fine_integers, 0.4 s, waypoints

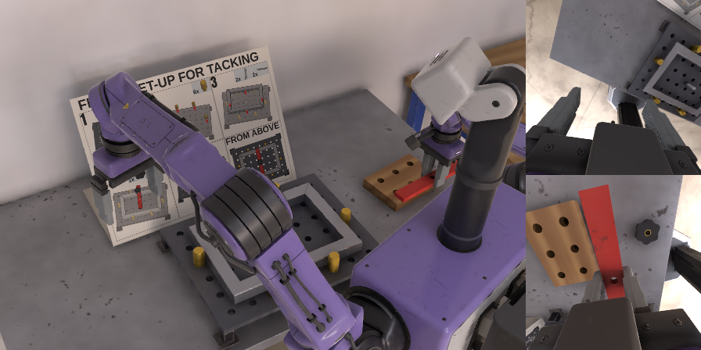R 319 -434 124, 0 1 -100, -99 16 0, 30. L 518 275 376, 0 0 -100, 0 -100 0, 94. Base. Camera -240 762 1226, 51 -55 -66, -71 -70 3
31942,-43426,12351,-20367,23879,67,2969,51848,27457,37637,-31405,7,-19,9400,0,0,0

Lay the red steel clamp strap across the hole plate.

39203,-33156,15900,-25604,18194,31,69,51845,27522,37631,-31415,6,-21,9400,-1,1,1
